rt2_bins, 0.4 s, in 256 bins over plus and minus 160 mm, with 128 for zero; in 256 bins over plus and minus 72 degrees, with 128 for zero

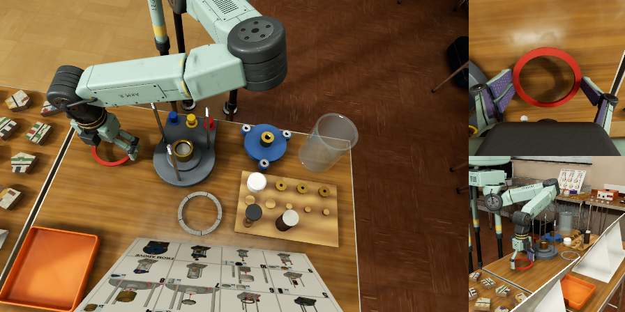R 577 -172 780, 0 0 -100, -14 -99 0, 113. Base. Camera 883 134 1457, -43 4 -90, -8 99 8

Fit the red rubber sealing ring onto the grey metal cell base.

0 127 128 136 128 128 128 28 128 128 128
